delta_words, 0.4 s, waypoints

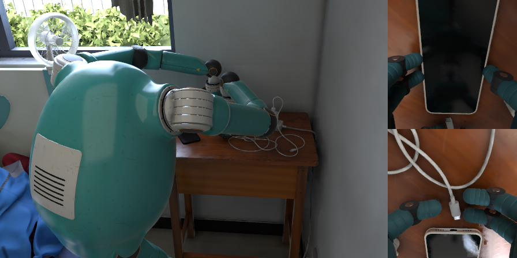R 103 834 1393, 0 100 0, -85 0 -53, 22, tips 0 -20 130, 12 19 130, -12 19 131. L 44 822 1494, 0 100 0, 89 0 46, 68, tips 0 44 145, 12 -41 147, -12 -41 147. Base. Camera 1585, -3 50 87, 100 5 0

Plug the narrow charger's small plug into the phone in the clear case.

R left 2 down 3 away 1 ccw 9t500500501i500501500m500500500 L down 1 tipaway 0 close 15t500469493i500524496m500527495 B500500500
